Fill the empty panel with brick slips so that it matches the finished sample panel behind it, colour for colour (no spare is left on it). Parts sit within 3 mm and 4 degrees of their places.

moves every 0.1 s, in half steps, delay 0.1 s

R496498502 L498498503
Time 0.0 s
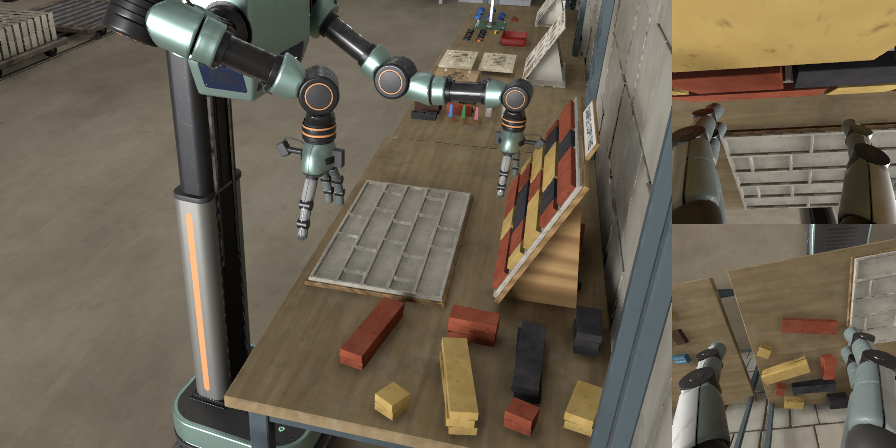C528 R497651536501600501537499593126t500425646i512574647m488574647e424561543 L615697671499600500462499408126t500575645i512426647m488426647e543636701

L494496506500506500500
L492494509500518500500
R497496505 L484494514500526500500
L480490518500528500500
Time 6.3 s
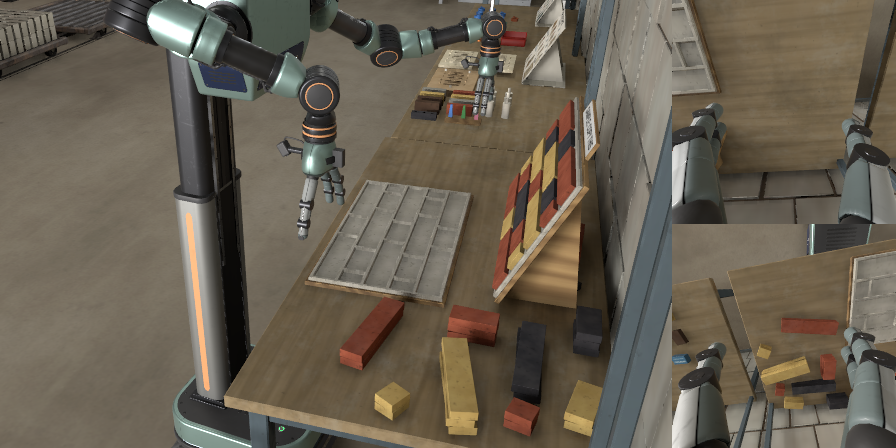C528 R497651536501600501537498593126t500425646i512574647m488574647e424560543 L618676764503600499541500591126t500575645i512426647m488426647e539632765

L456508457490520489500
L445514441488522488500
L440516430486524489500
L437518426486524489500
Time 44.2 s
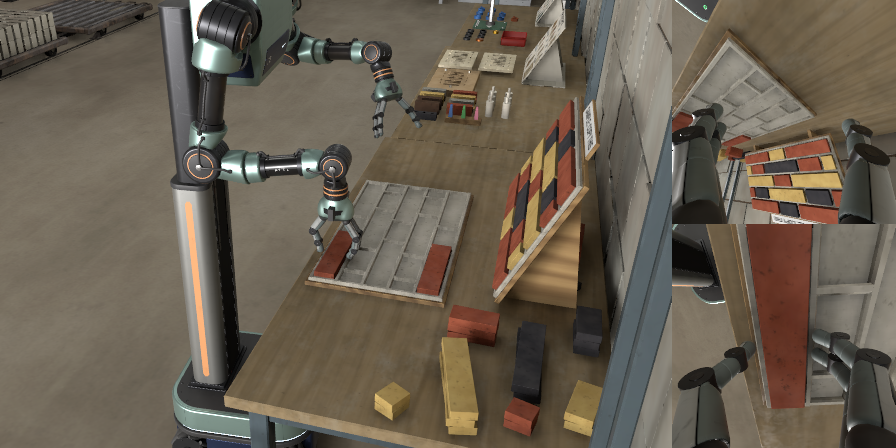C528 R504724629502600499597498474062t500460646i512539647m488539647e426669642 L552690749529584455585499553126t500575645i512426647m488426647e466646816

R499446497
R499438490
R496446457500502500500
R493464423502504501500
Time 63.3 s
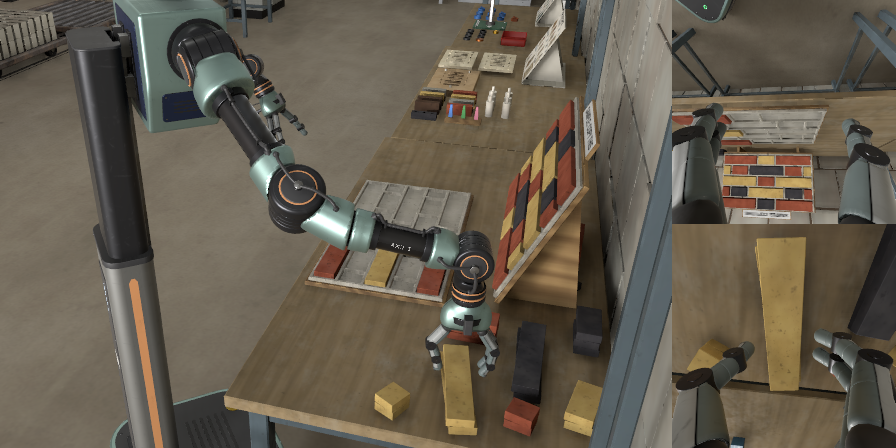C528 R563715508501600499600498494065t500458645i512541647m488541647e487635521 L474690724550584480539499592126t500575645i512426647m488426647e365646731

R498498503
hold
hold
hold
R496504502500502500500
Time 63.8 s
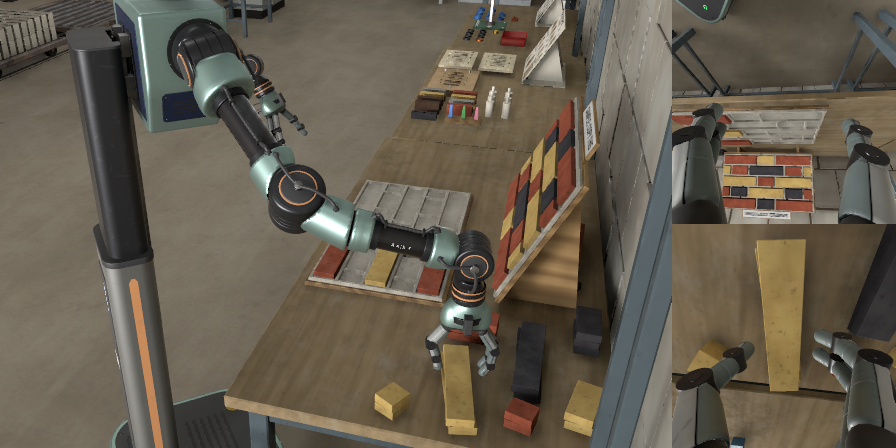C528 R563715508501600499600498494065t500458645i512541647m488541647e487636521 L474690724550584480539499592126t500575645i512426647m488426647e365646731

R496514502500504500500
R495522504501504498500
R497526505501504498500
R496526502500504500500
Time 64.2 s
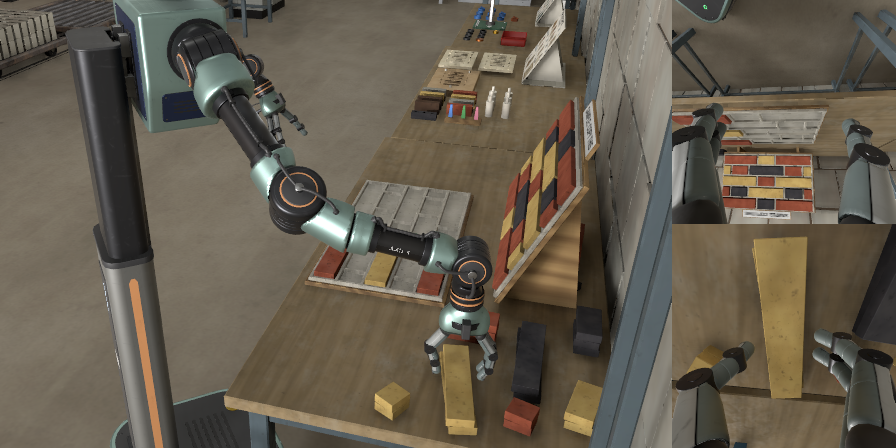C528 R562719509502600499600498492065t500458645i512541647m488541647e487637522 L474690724550584480539499592126t500575645i512426647m488426647e365646731

R497524501
R498516499
R497510501
hold
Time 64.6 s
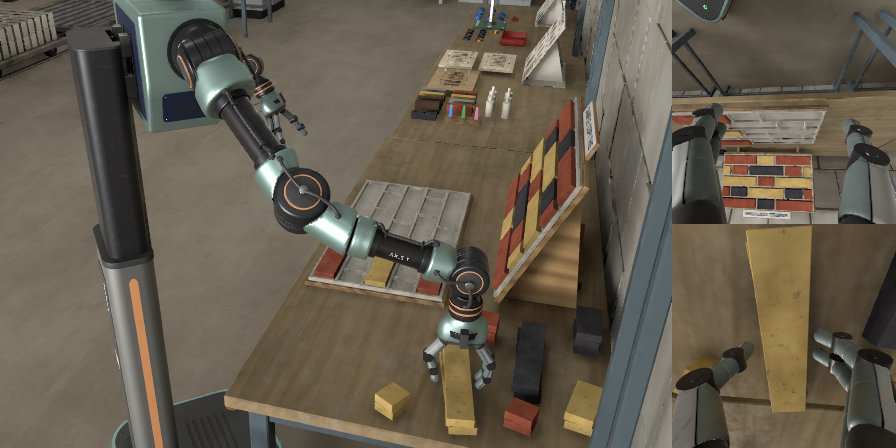C528 R562724509501600499600499491065t500458645i512541647m488541647e489639525 L474690724550584480539499592126t500575645i512426647m488426647e365646731

R497500498
hold
hold
Rt500504500i500496500m500496500
Rt500512500i500488500m500488500
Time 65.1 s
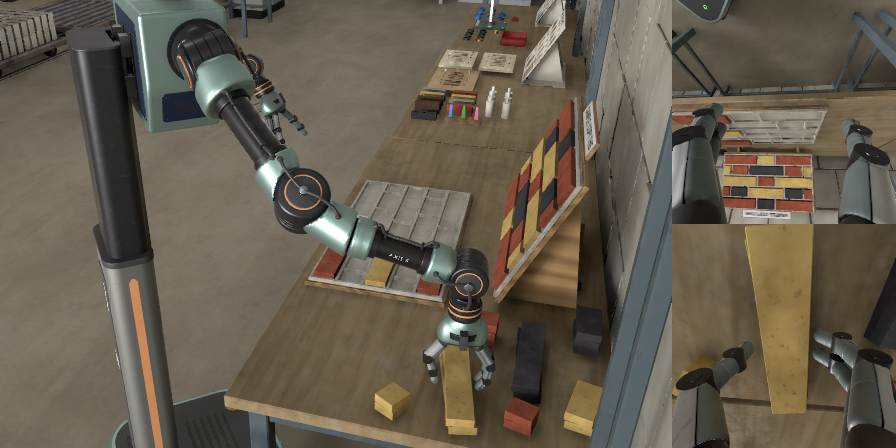C528 R562724509501600499600498491065t500458645i512541647m488541647e489639526 L474690724550584480539499592126t500575645i512426647m488426647e365646731

Rt500512500i500488500m500488500
Rt500507500i500493500m500493500
Rt500505499i500496499m500496499
Rt500516495i500488497m500488497
Rt500526490i500480494m500480494
Rt500527490i500479494m500479494
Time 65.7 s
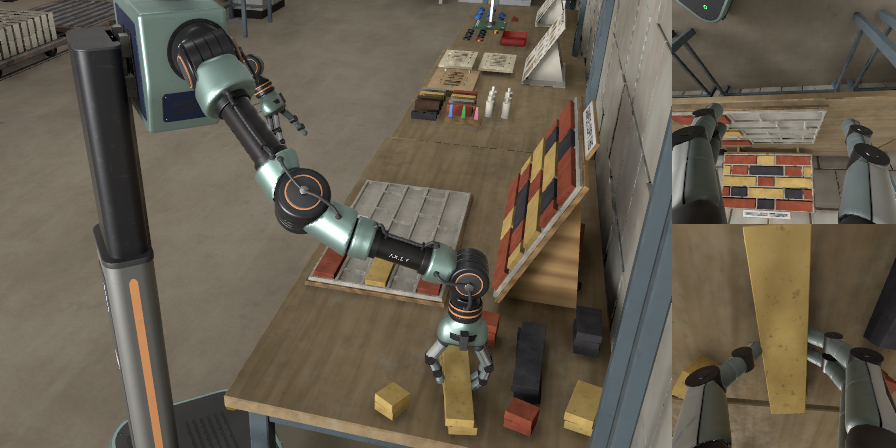C528 R562724509501600499600498491045t500470645i512531646m488531646e489639526 L474690724550584480539499592126t500575645i512426647m488426647e365646731

R497496501t500529490i500477494m500476494
Rt500528490
hold
Rm500476493
hold
R497494501
R499480502
R499462502
R499442506
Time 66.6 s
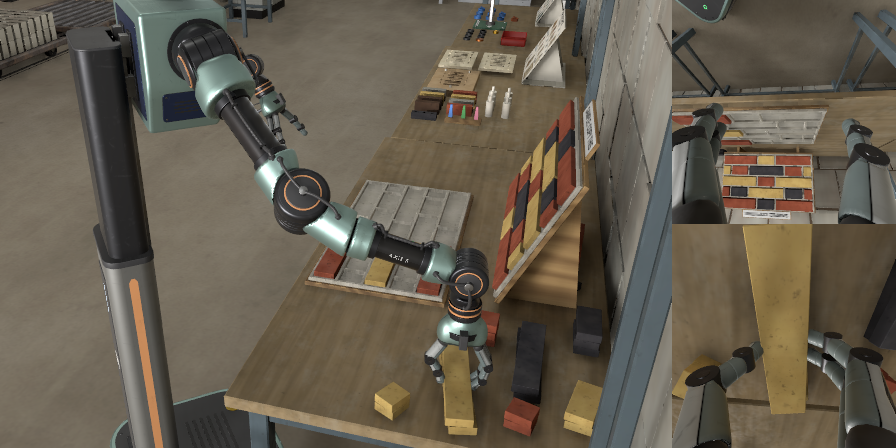C528 R562723509501600499600498491044t500470645i512531646m488531646e489639525 L474690724550584480539499592126t500575645i512426647m488426647e365646731

R495432520
R495442558
R495464593500502500500
R496484610500504500500
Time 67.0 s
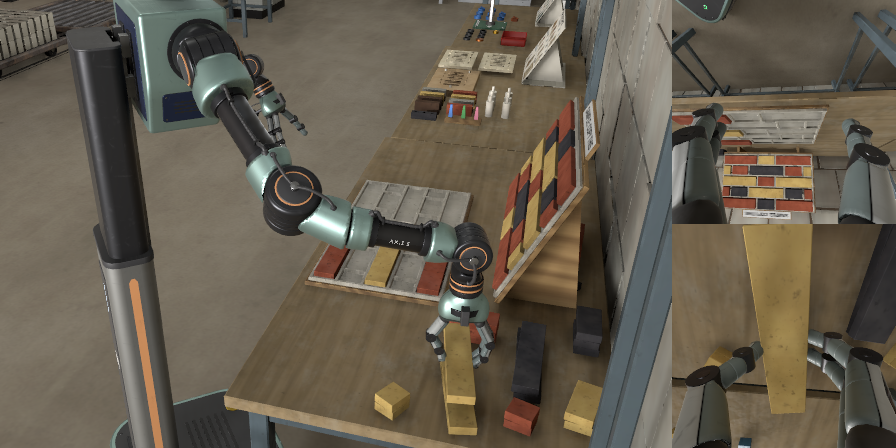C528 R562712514502600499600498491044t500470645i512531646m488531646e485635519 L474689724550584480539499592126t500575645i512426647m488426647e365645731

R497492613500508500500
R492496612500510500500
R487496617500510500500
R488494615500510500500
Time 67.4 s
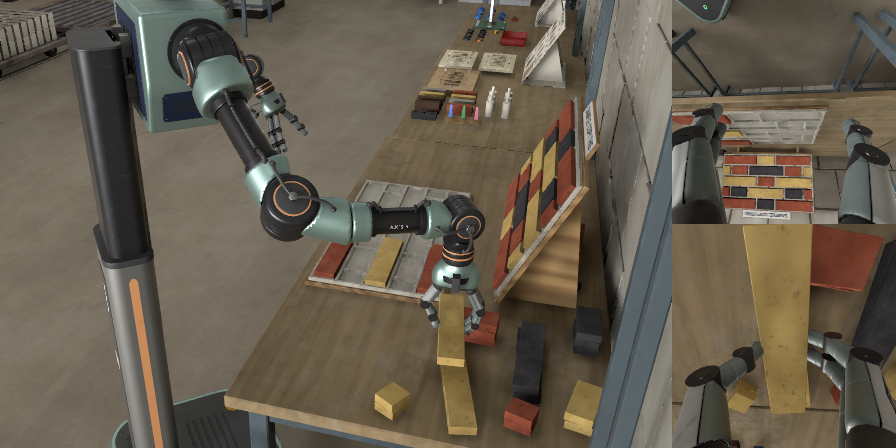C528 R562711537502600498599498486044t500470645i512531646m488531646e484642524 L474690724550584480539499592126t500575645i512426647m488426647e365646731

R493494615503512499500
R494494618503512499500
R495496616500512500500
R494496613500512500500
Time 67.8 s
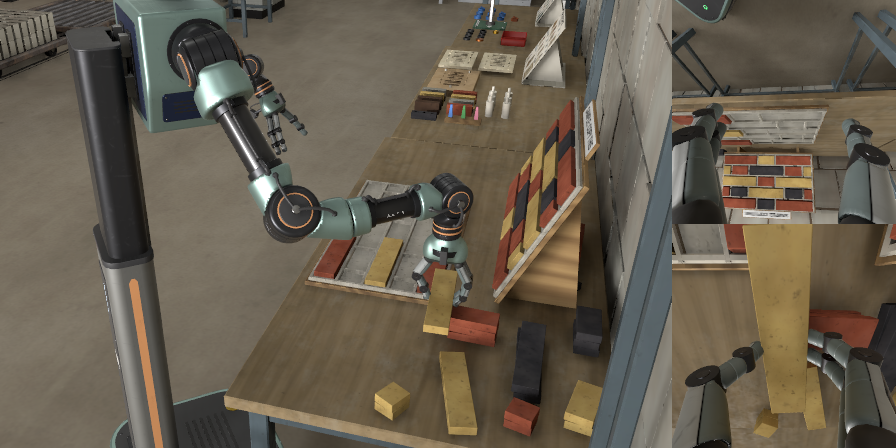C528 R560711562502600499597498478044t500470645i512531646m488531646e484652538 L474690724550584480539499592126t500575645i512426647m488426647e365646731

R494494613500512500500
R492494610500512500500
R490494611500514500500
R490494611500514500500
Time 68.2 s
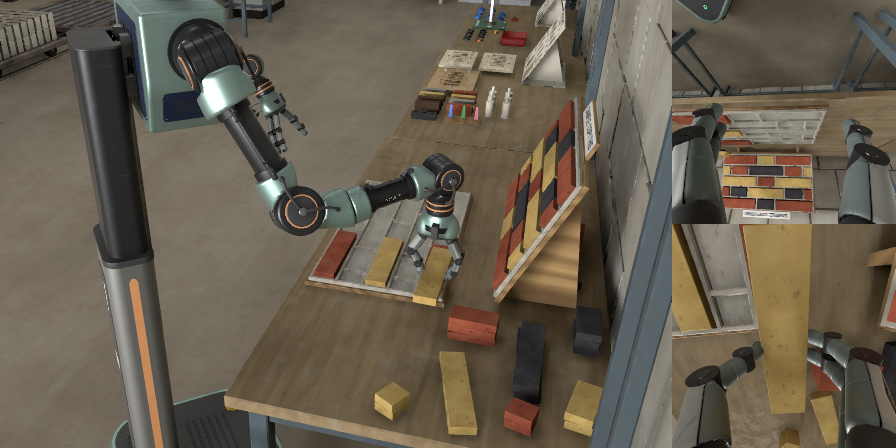C528 R559710583501600498595498470044t500470645i512531646m488531646e485659558 L474690724550584480539499592126t500575645i512426647m488426647e365645731

R492494612500512500500
R490496611501512498500
R491496614501512498500
R494496613500512500500
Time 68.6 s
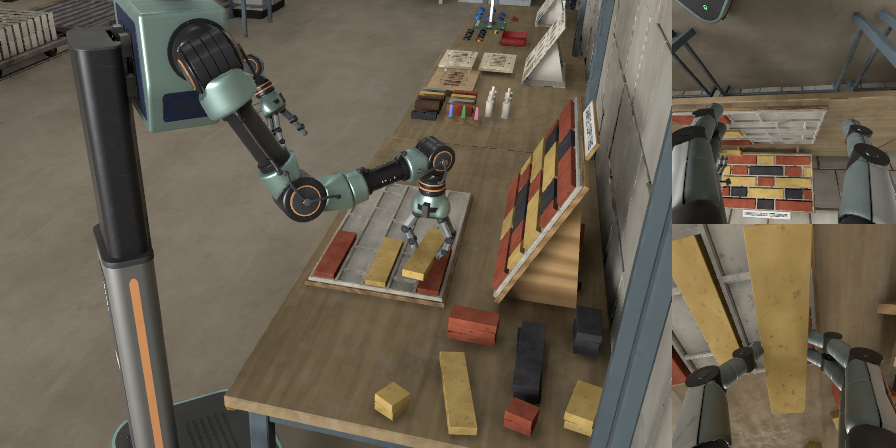C528 R558710609501600498592498460044t500470645i512531646m488531646e485661578 L474690725550584480539499592126t500575645i512426647m488426647e365645731

R495494612500510500500
R496494598501510498500
R496496580501510498500
R497498559502510501500
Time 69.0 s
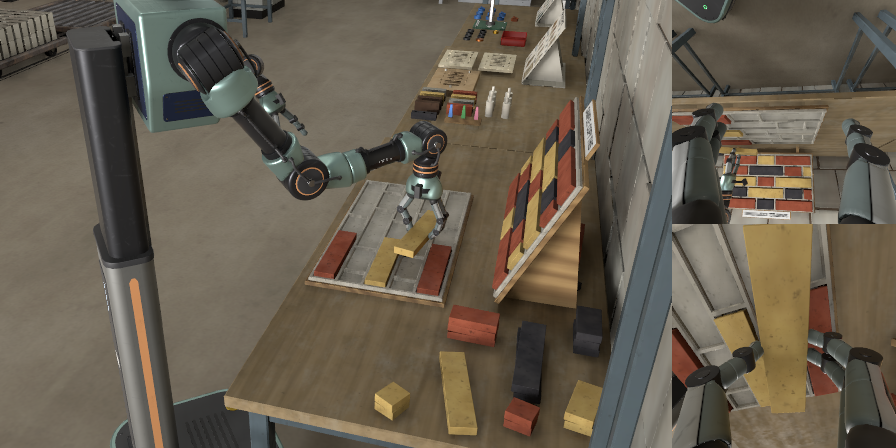C528 R557710632501600498588498453044t500470645i512531646m488531646e486656597 L474690725550584479539499592126t500575645i512426647m488426647e365645731

R496496537502508501500
R498496518501506498500
hold
hold
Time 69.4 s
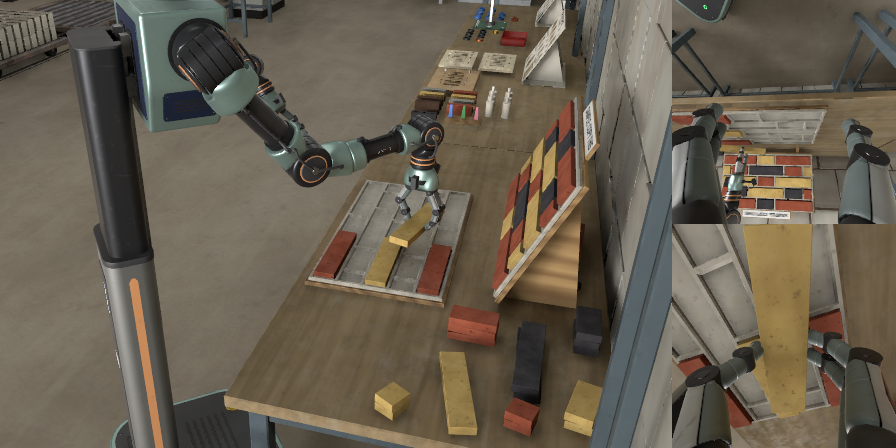C528 R557710642501600498585498447044t500470645i512531646m488531646e487653603 L474690725550584479539499592126t500575645i512426647m488426647e365645731

hold
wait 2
R499496495
hold
hold
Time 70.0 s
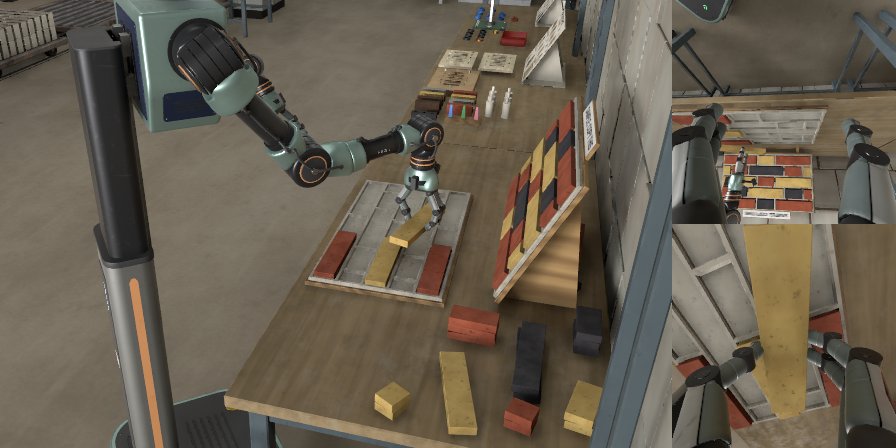C528 R557710642501600498585498447044t500470645i512531646m488531646e487653603 L474690725550584479539499592126t500575645i512426647m488426647e365645731

hold
B502501504
B509503517
B518506535
B526509552
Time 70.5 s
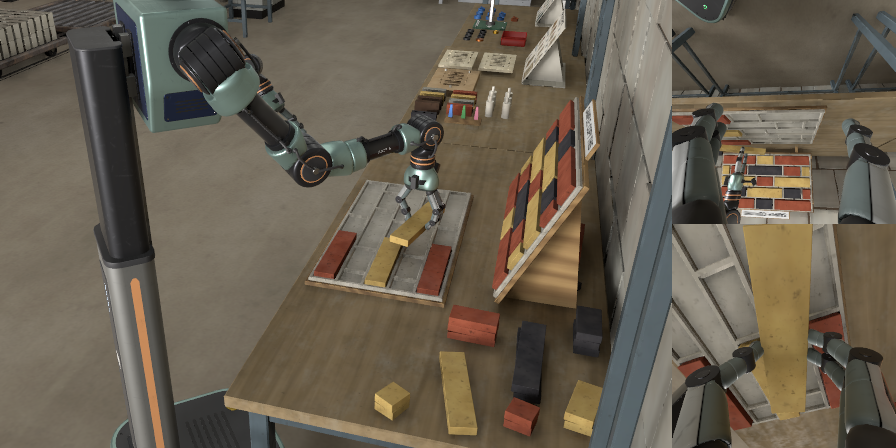C528 R557710645501600499586498449044t500470645i512531646m488531646e488653605 L473689726550584481538499593126t500575645i512426647m488426647e364645731

B530511561
B532513565
B530512561
B525510552
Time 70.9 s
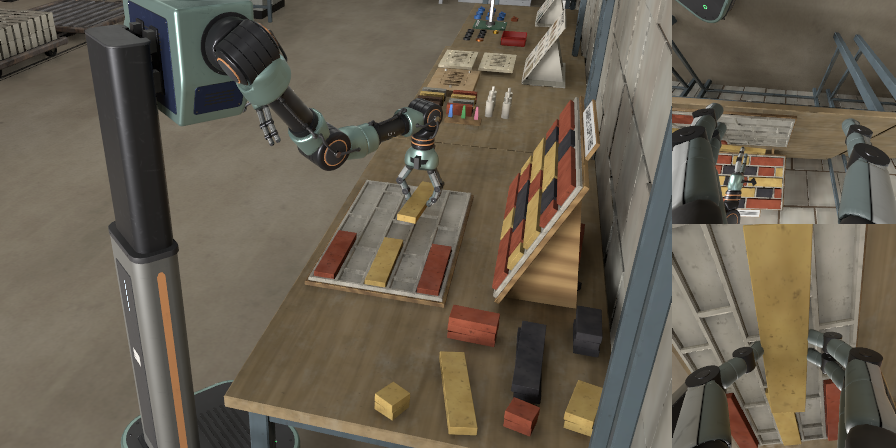C528 R560711679501600498593498463044t500470645i512531646m488531646e498653628 L464690746552584489522499598126t500575645i512426647m488426647e355646731

B517506535
B508503517
hold
hold
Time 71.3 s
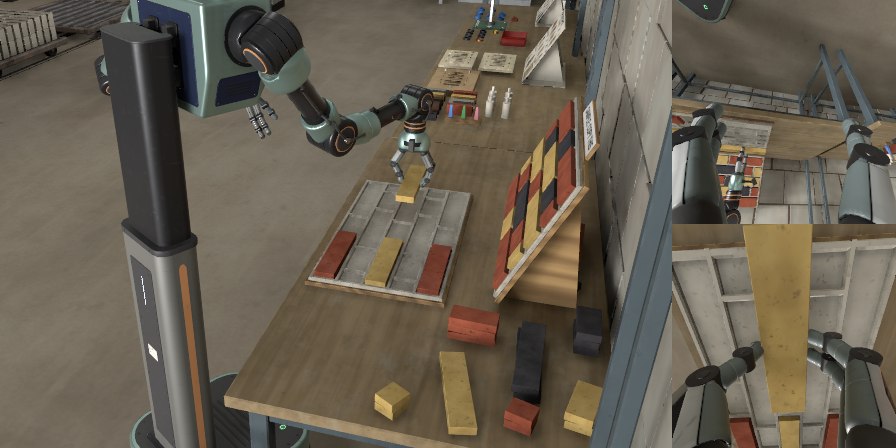C528 R558710703502600498597498474044t500470645i512531646m488531646e502653644 L454690758554584494511500599126t500575645i512426647m488426647e348645732

hold
hold
hold
hold
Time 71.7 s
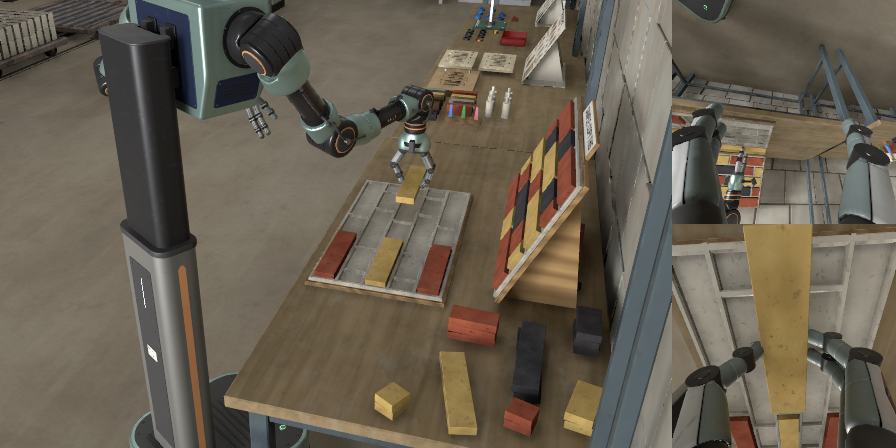C528 R558710701502600499597498474044t500470645i512531646m488531646e502653644 L455690757553584495511499599126t500575645i512426647m488426647e348645731

hold
hold
hold
hold
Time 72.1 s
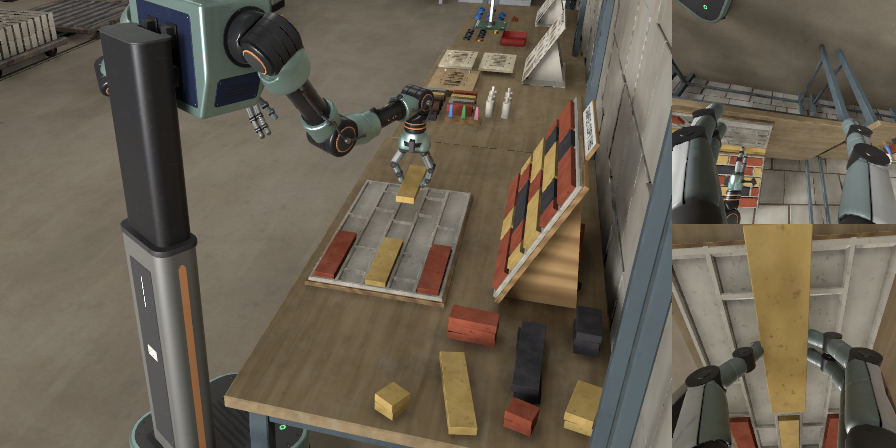C528 R558710702502600499597498474044t500470645i512531646m488531646e502653644 L455690757553584495511499599126t500575645i512426647m488426647e348645731

R498508499
R498524499
R499540497
R499546497
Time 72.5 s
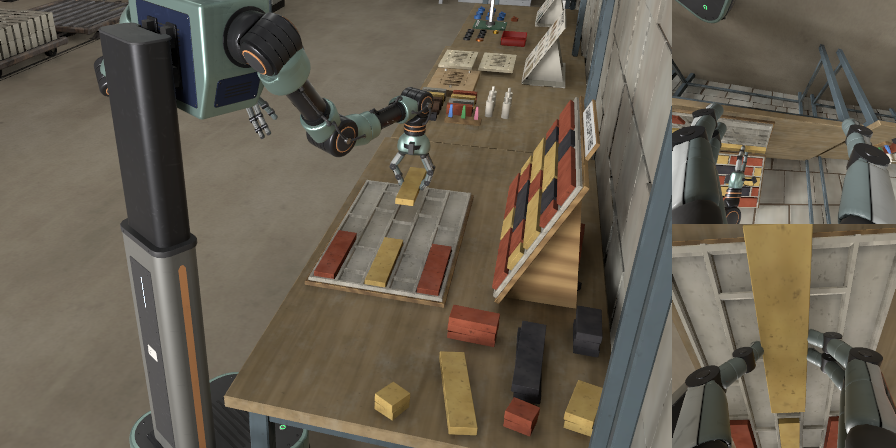C528 R558713702502600499597498474044t500470645i512531646m488531646e502653644 L455690757553584495511499599126t500575645i512426647m488426647e348645731

R501538498
R501526498
R499512497
hold
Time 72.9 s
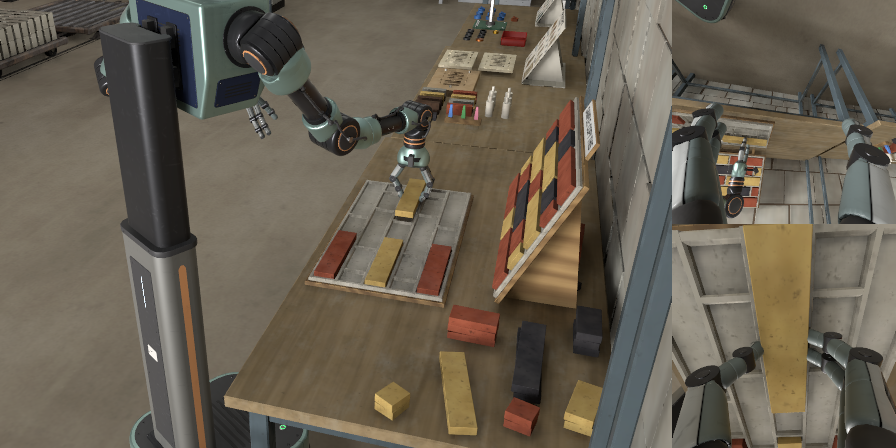C528 R558722702502600499596498474044t500470645i512531646m488531646e503652644 L455690757553584495511499599126t500575645i512426647m488426647e348645731

hold
hold
hold
R498498496
hold
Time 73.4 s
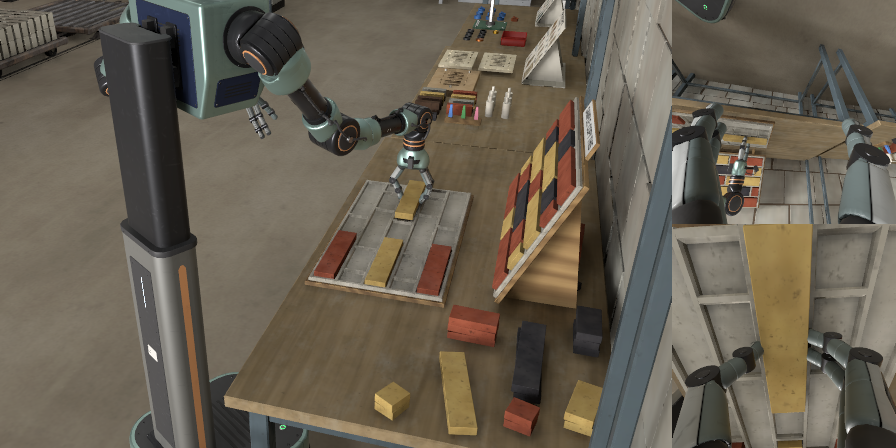C528 R558723702502600499596498474044t500470645i512531646m488531646e503652644 L455690757553584495511499599126t500575645i512426647m488426647e348645731

R498500496
R499500495
R499502495
R500502496
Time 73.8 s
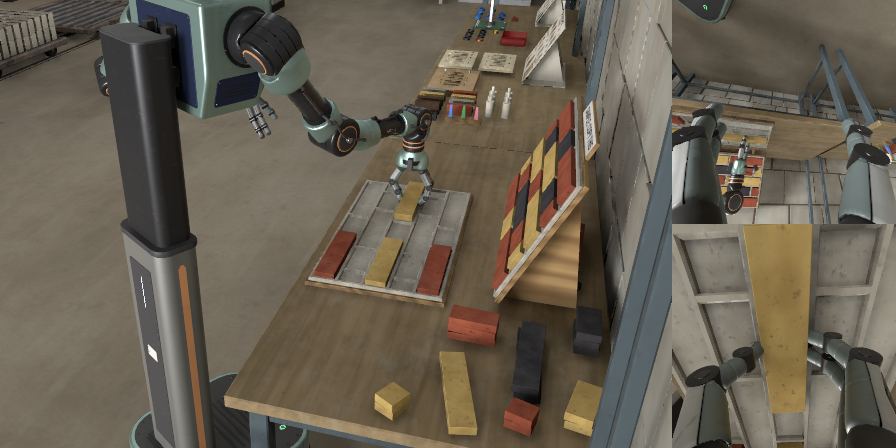C528 R557724701502600499597498474044t500470645i512531646m488531646e503653644 L455690757553584495511499599126t500575645i512426647m488426647e348645731

R499500497
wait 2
R498498496t500514496i500488497m500487497
Rt500499500i500499500m500499500
Rt500499500i500501500m500501500
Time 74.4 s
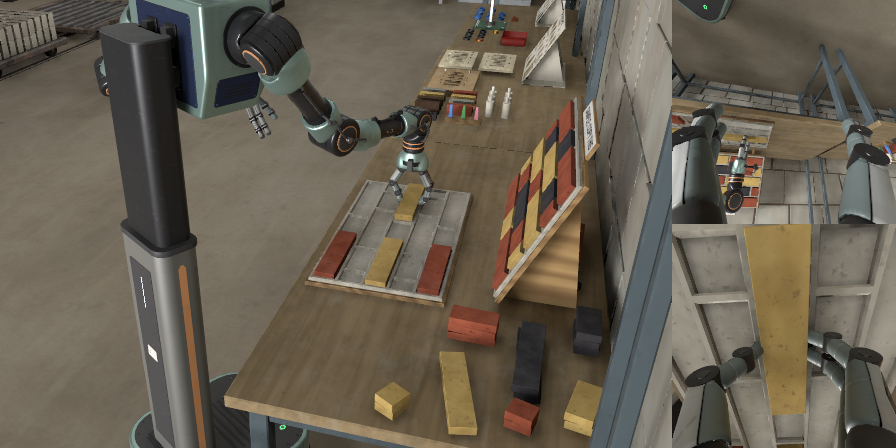C528 R557725701502600499596498474044t500470645i512531646m488531646e503653644 L455690757553584495511499599126t500575645i512426647m488426647e348645731

Rt500498500i500503500m500503500
Rt500498500i500504500m500504500
Rt500492500i500508500m500508500
Rt500491500i500509500
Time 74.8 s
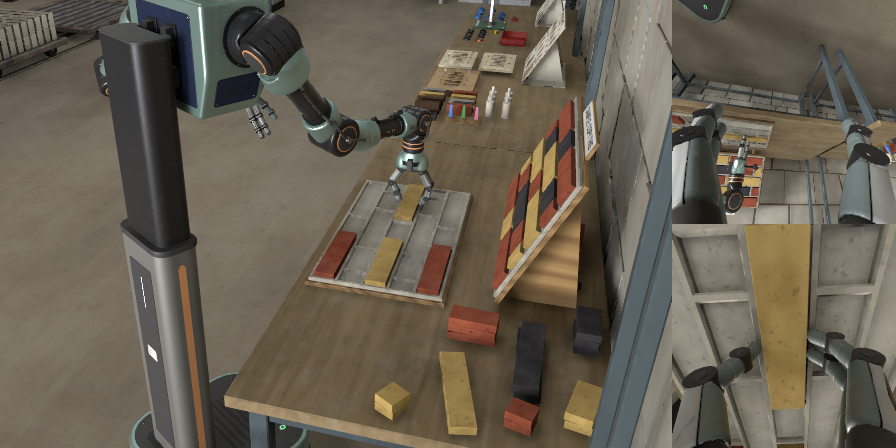C528 R557724701502600499597498474051t500466645i512534647m488534646e503653644 L455690757553584495511499599126t500575645i512426647m488426647e348645731

Ri500506500
R501498498
hold
Rt500500501
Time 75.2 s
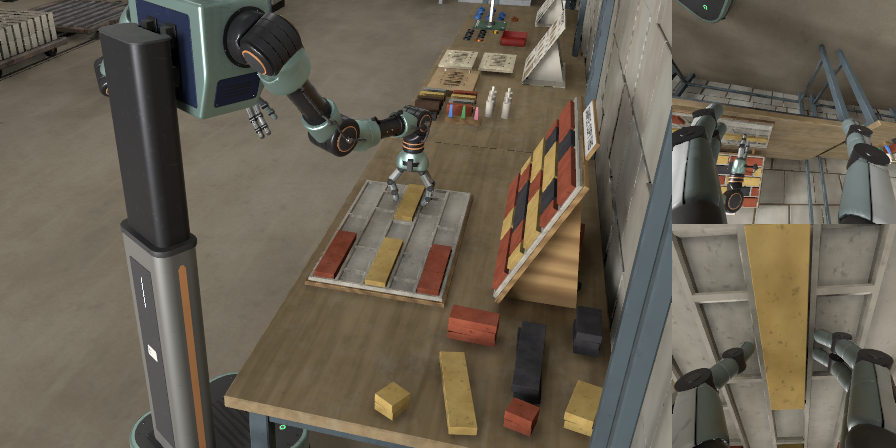C528 R557725701502600499597498474065t500458645i512541647m488540647e503653644 L455690757553584495511499599126t500575645i512426647m488426647e348645731

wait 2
R499488497
R499478497
R499466497500496500500
R498456492500490500500
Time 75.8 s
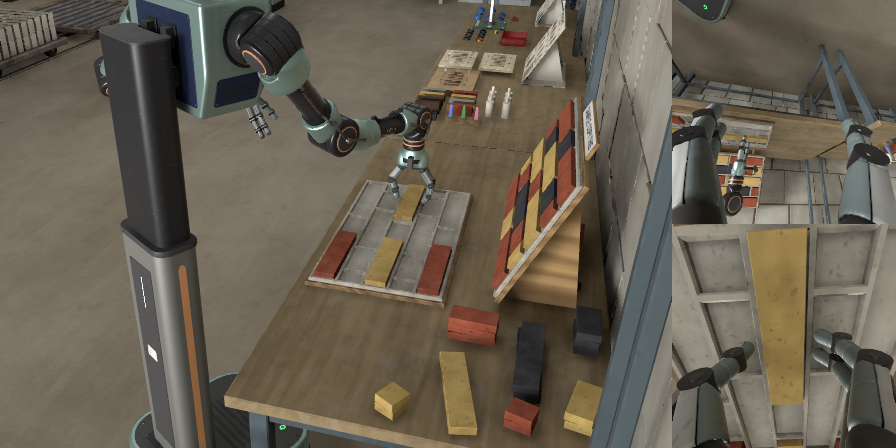C528 R557722701502600499597498474065t500458646i512541647m488540646e503653644 L455690757553584495511499599126t500575645i512426647m488426647e348645731

R493448481500482500500
R488450467500476500500
R484462450500472500500
R480480436500470500500
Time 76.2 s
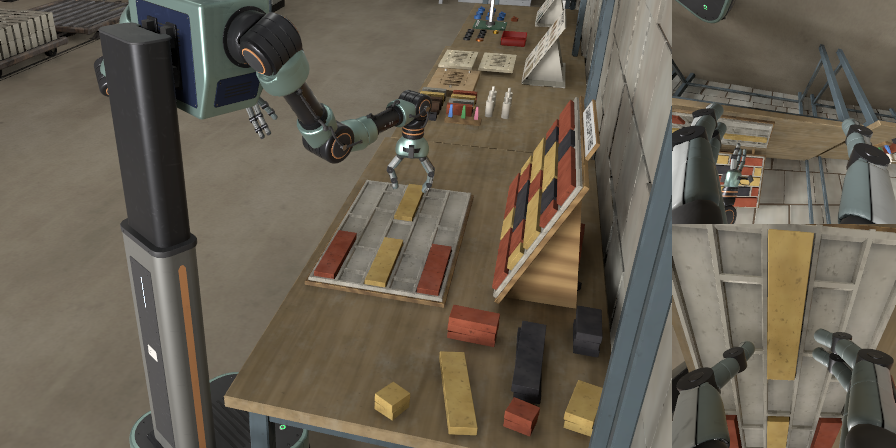C528 R556712697502600499599497488065t500458646i512541647m488540646e499656641 L455690757553584495511499599126t500575645i512426647m488426647e348645731

R479494431499470502500
R480498434499468502500
R480500434499466502500
R478502433500466500500
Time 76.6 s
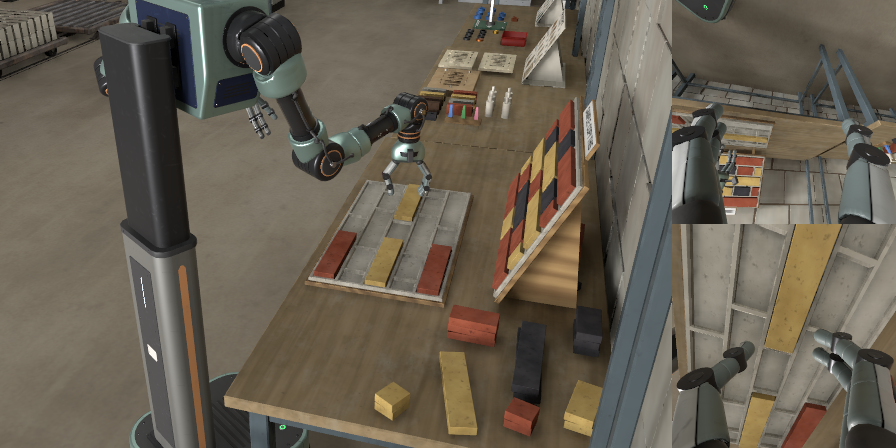C528 R551710683502600500599498511065t500458646i512541647m488540646e494663631 L455690757553584495511499599126t500575645i512426647m488426647e348645731

R477500434500466500500
R476498432500466500500
R479496431499466502500
R479498431499464502500
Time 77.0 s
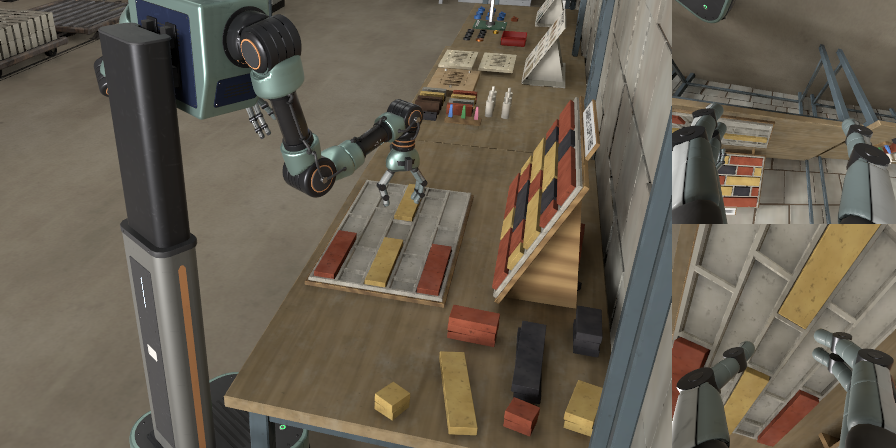C528 R547710669503600501594497535065t500458646i512541647m488540646e489668619 L455690757553584495511499599126t500575645i512426647m488426647e348645731

R481498432500464500500
R481500435500464500500
R481500432500464500500
R478500428499464502500
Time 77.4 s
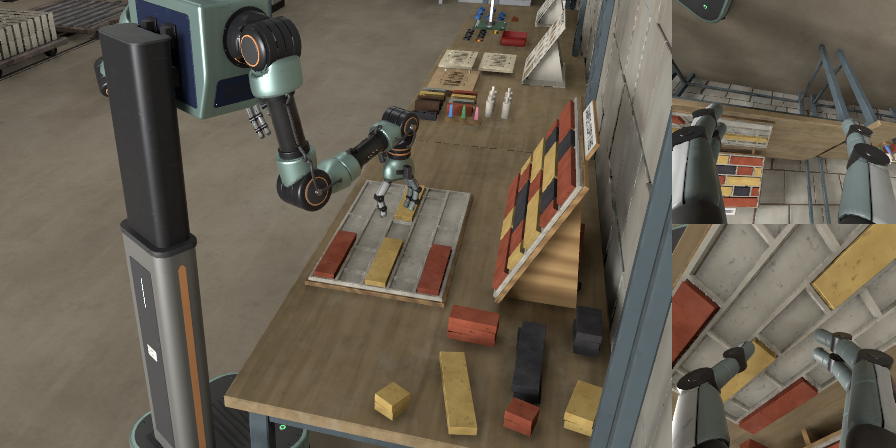C528 R543710655502600501581497559065t500458646i512541647m488540646e487670604 L455690757553584495511499599126t500575645i512426647m488426647e348646731

R477498430499466502500
R477496430500466500500
R479498431500468500500
R480500429500468500500
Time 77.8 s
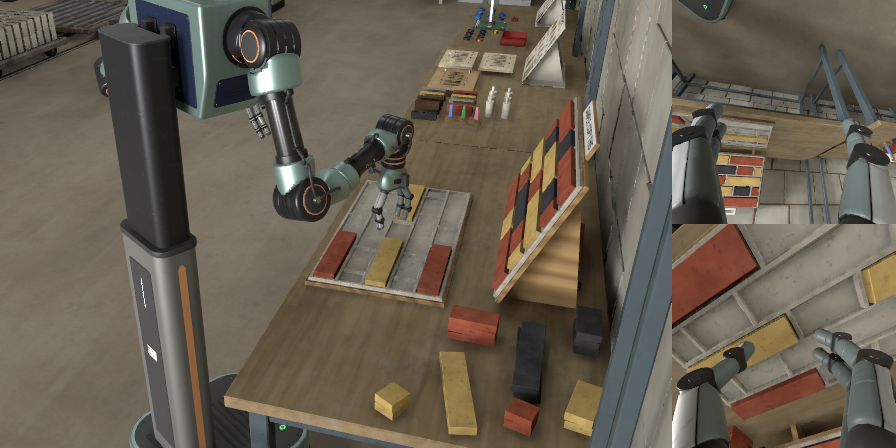C528 R539710642502600501566498575065t500458646i512541647m488540646e486667585 L455690757553584495511499599126t500575645i512426647m488426647e348646731

R482500430500468500500
R481500432500468500500
R483502440499470502500
R484500453499472502500
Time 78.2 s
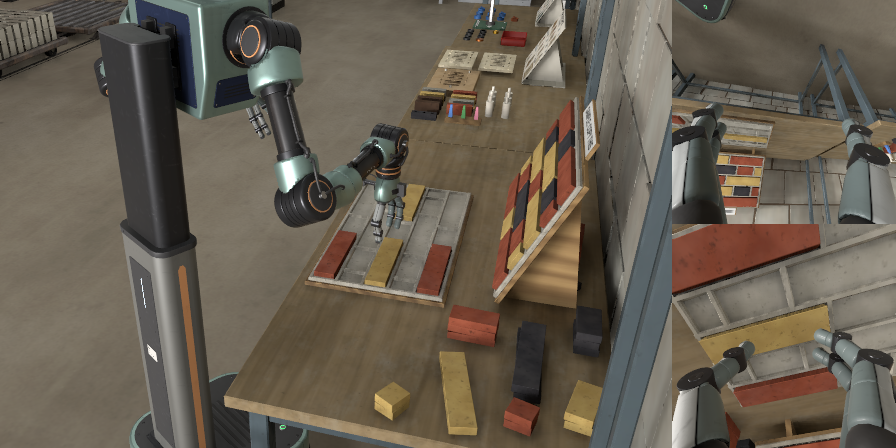C528 R534710626502600502544498590065t500458646i512541647m488540646e489658563 L455690757553584495511499599126t500575645i512426647m488426647e348646731

R487498464502472501500
R491498473502474501500
R495498485500484500500
hold
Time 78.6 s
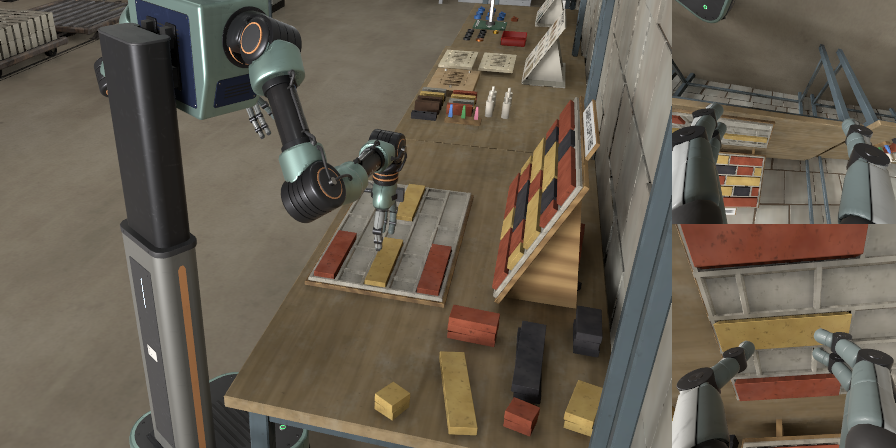C528 R532710619501600502527498596065t500458646i512541647m488540646e494647551 L455690757553584495511499599126t500575645i512426647m488426647e349646731

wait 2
R498500499
B500499499
B503493494
B508481484
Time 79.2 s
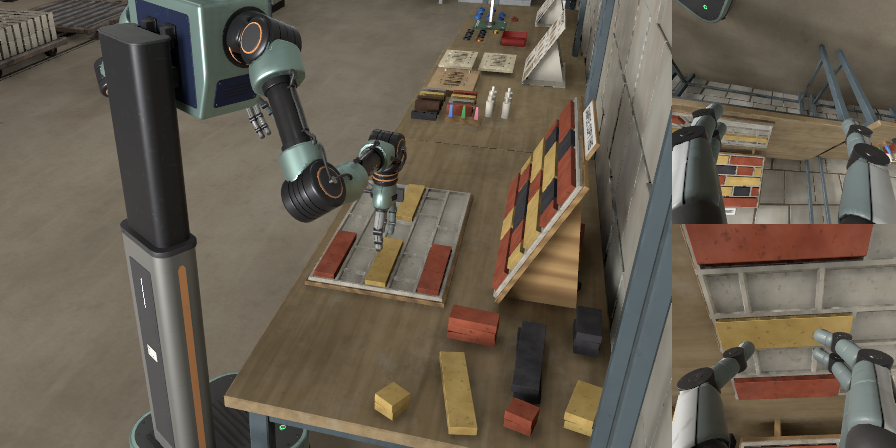C528 R532710619501600502526498597065t500458646i512541647m488540646e494646550 L455690757553584495511499599126t500575645i512426647m488426647e349646731

B514468473
B518456463
B521447456
B523442452
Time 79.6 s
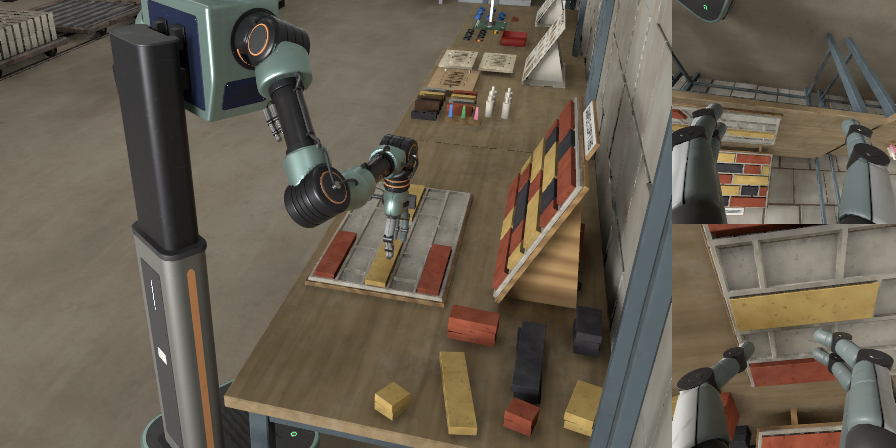C528 R539710609502600501531498595065t500458646i512541647m488540646e499646539 L469690751554584491517499599126t500575645i512426647m488426647e367646730

B523442451
B522446453
B519452458
B515462467
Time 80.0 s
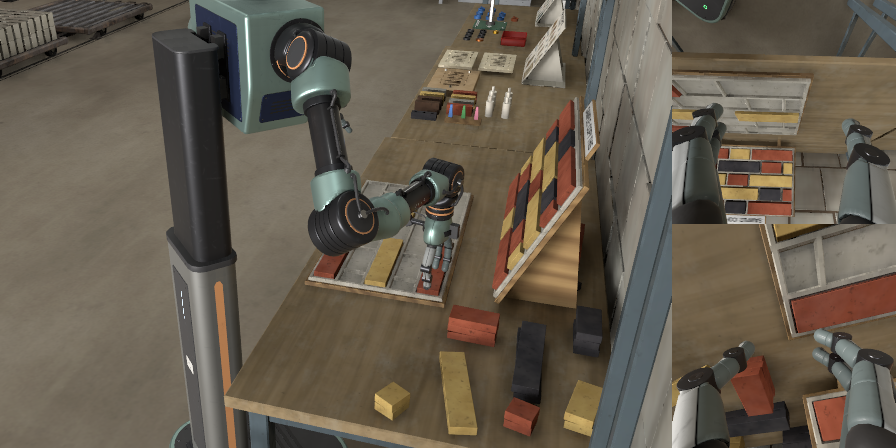C528 R559711579501600502544498590065t500458646i512541647m488540646e507646517 L509690729551585484530499595126t500575645i512426647m488426647e403646724

B511473477
B506487489
hold
hold
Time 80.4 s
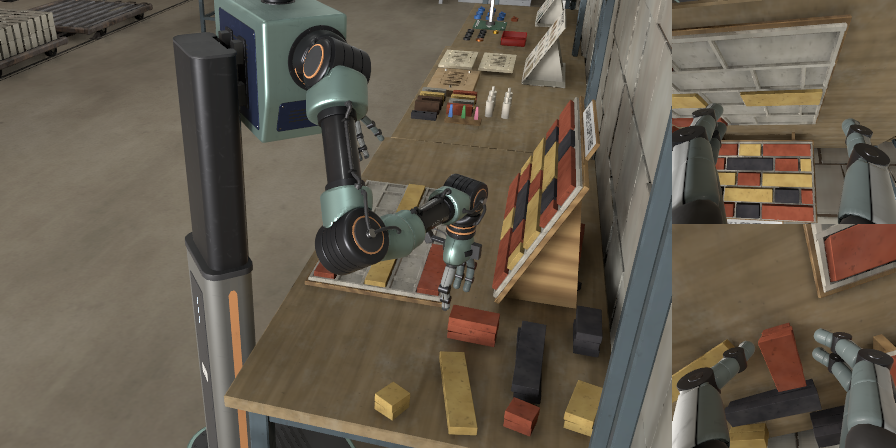C528 R567711559501600502552498585065t500458646i512541647m488540646e510646505 L531689713549585480538499592126t500575645i512426647m488426647e421645720

hold
hold
hold
hold
